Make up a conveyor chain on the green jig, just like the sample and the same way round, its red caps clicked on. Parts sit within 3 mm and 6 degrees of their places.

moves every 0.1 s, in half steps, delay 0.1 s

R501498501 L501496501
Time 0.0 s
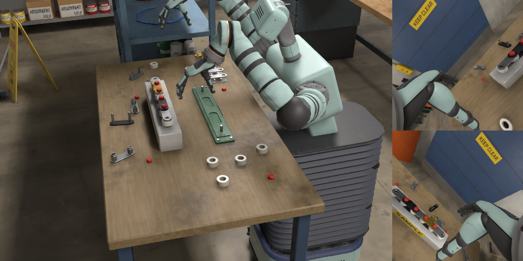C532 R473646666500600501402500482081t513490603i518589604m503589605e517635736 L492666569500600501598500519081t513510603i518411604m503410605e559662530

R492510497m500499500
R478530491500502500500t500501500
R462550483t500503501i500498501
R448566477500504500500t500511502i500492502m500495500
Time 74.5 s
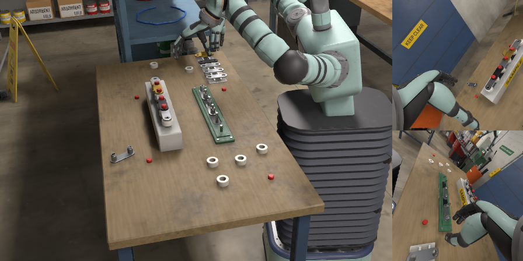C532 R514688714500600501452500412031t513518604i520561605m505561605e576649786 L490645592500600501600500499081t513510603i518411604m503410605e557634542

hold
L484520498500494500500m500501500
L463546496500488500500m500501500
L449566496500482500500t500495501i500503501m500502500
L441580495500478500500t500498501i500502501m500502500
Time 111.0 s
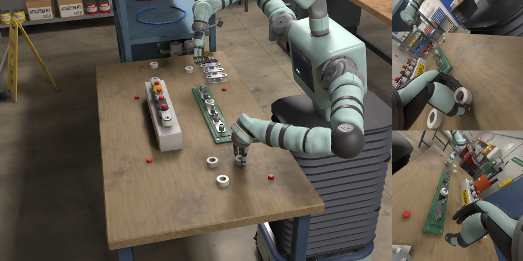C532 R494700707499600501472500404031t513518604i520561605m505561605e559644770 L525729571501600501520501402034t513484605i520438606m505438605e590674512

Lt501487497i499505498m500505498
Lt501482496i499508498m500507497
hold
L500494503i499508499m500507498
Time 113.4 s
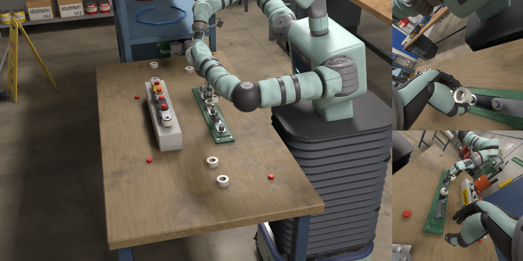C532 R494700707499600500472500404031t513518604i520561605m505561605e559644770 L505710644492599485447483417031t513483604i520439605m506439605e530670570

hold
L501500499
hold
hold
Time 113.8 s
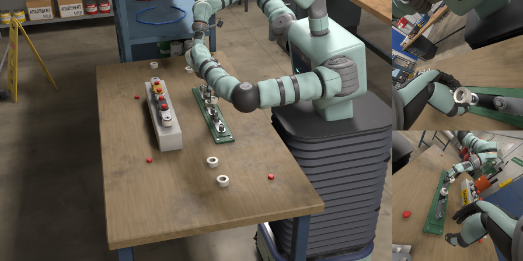C532 R494700707499600500472500404031t513518604i520561605m505561605e559644770 L504712645492599485446483417031t513483604i520439605m506439605e530671571

hold
L504502499
L504506499500500497500
L504508499
L503508500
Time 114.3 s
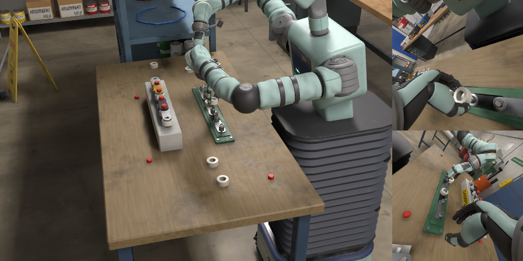C532 R494700707499600500472500404031t513518604i520561605m505561605e559644770 L504714645493599485446484417031t513483604i520439605m506439605e530672571

L503508500501500499500
L503508497
L503508497
L501508499
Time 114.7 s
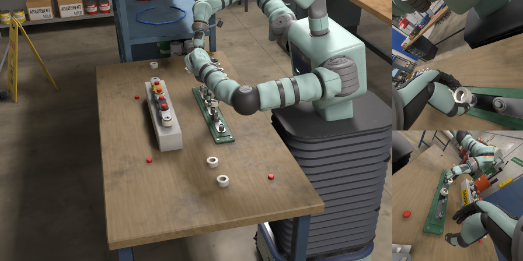C532 R494700707499600500472500404031t513518604i520561605m505561605e559644770 L505716645494599486446485417031t513483604i520439605m506439605e530674571

L501508499
L503508497
L504508499
L503506500
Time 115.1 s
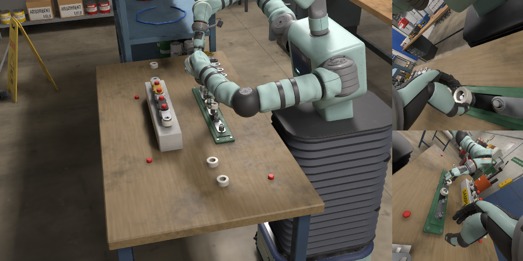C532 R494700707499600500472500404031t513518604i520561605m505561605e559644770 L505718645494599486446485417031t513483604i520439605m506439605e531675571

L501502499
L502500496
L500500494
L500500494501500499500
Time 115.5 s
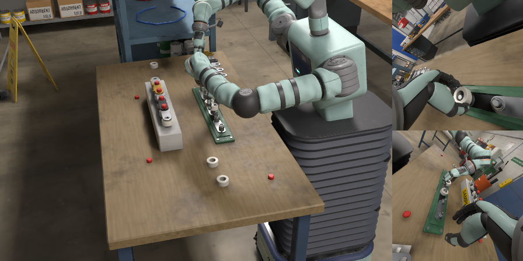C532 R494700707499600500472500404031t513518604i520561605m505561605e559644770 L504720645494599486446485417031t513483604i520439605m506439605e531676571

L499500496504500496500
L499500496510500493500
L502500496517500489500
L502504496517500489500
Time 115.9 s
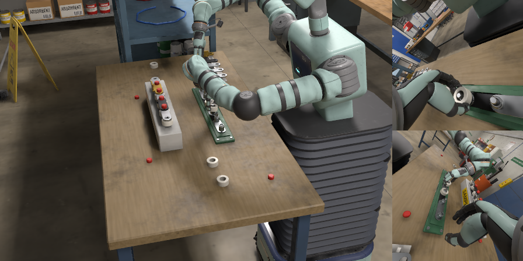C532 R494700707499600500472500404031t513518604i520561605m505561605e559644770 L504720645498600492445492417031t513483604i520439605m506439605e531678570

L502508496512500492500
L503508497507500496500
L503508500
L503508500
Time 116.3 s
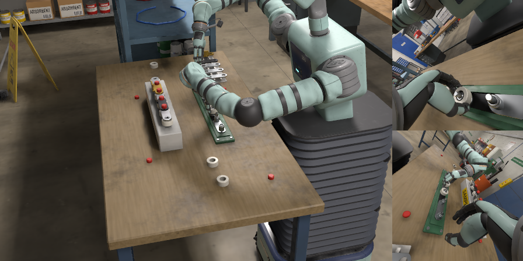C532 R494700707499600500472500404031t513518604i520561605m505561605e559644770 L504723645503600500445502416031t513483604i520439605m506439605e533683569

L501506499
hold
hold
Lt502487498i499507499m499506499
Lt501495500i500503500m500502500
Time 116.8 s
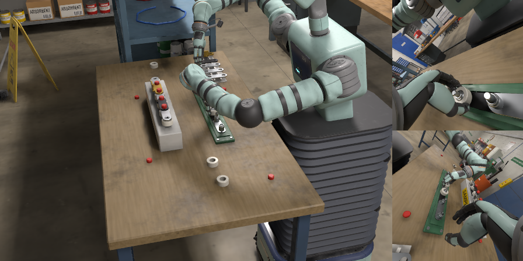C532 R494700707499600500472500404031t513518604i520561605m505561605e559644770 L504724645503600500445502416031t513483604i520439605m506439605e533684569

Lt500501500i500499500m500499500
Lt500501500i500499500
Lt500502500i500498500m500498500
Lt500502500i500498500m500498500
Lt500505500i500495500m500495500
L504496499t500507500i500493500m500493500
Lm500494500
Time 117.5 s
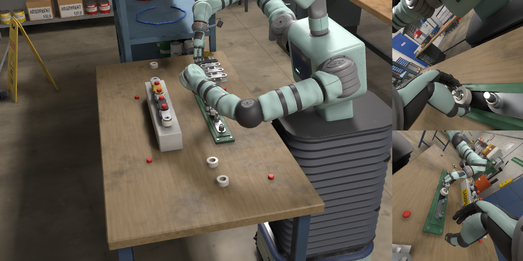C532 R494700707499600500472500404031t513518604i520561605m505561605e559644770 L504724645503600500445502416038t513486605i520435605m505436605e533684569

hold
hold
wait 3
L501494499
L501474499
